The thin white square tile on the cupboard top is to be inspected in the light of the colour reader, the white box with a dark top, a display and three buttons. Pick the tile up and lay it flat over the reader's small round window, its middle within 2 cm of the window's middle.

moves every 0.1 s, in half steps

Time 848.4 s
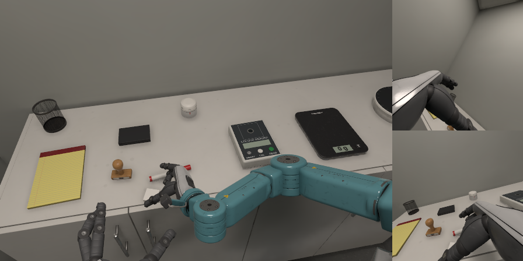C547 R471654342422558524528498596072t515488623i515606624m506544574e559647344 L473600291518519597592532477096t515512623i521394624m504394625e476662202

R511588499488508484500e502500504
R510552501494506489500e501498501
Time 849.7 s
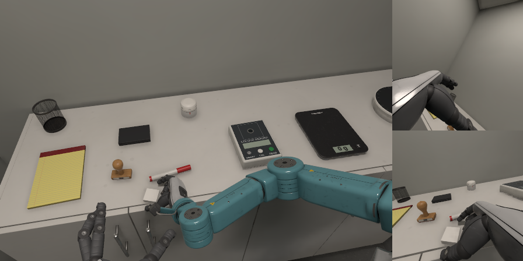C547 R467668344427564524531500595047t515504624i516589625m506544574e557648341 L473600291518519597592532477096t515512623i521394624m504394625e475662202

R489510504t500514500i500487500
R496506502t500512500i500488500
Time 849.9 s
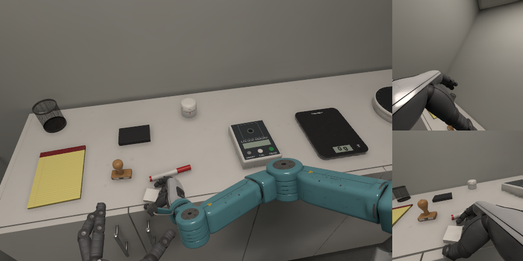C547 R465670345427564524531500595035t515512624i516580625m506544574e556648341 L473600291518519597592532477096t515512623i521394624m504394625e475662202

Rt500510500i500488500
R500502500t500509500i500496500
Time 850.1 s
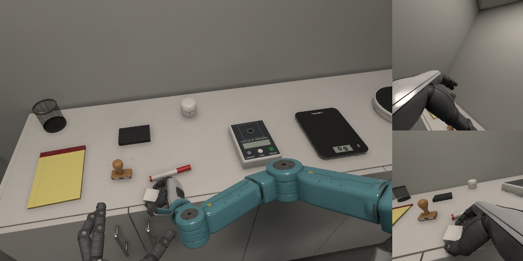C547 R465670345427564524531500595024t515519624i516573625m506543574e556648341 L473600291518519597592532477096t515512623i521394624m504394625e475662202

R500502500t500503500
Rt500503499i500494499m500500499
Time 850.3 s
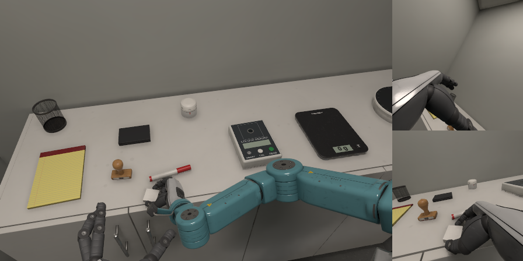C547 R465670345427564524531500595023t515521625i516573625m506543574e556649341 L473600291518519597592532477096t515512623i521394624m504394625e476662202

R500502500499502499500t500510498i501485497m500500497
Rt501516496i502480495
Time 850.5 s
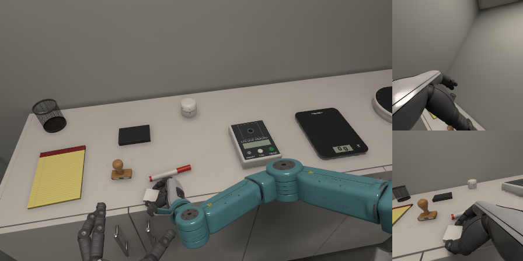C547 R465670345427564524531500595022t515520624i515571625m506543573e556649340 L473600291518519597592532477096t515512623i521394624m504394625e476662202

Rt501517496m500500497
R504492504500498500500t501520496i502480495m500500497
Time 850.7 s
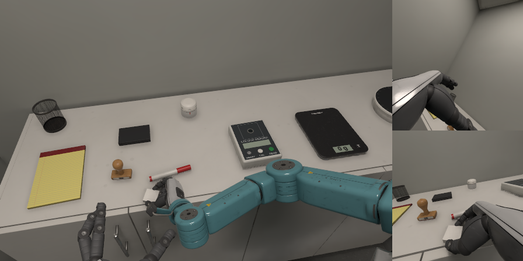C547 R465670345428565524531500595021t515521624i515570625m506544571e556648340 L473600291518519597592532477096t515512623i521394624m504394625e476662202

R513476509m500500497
R524454518m500500497e518480531
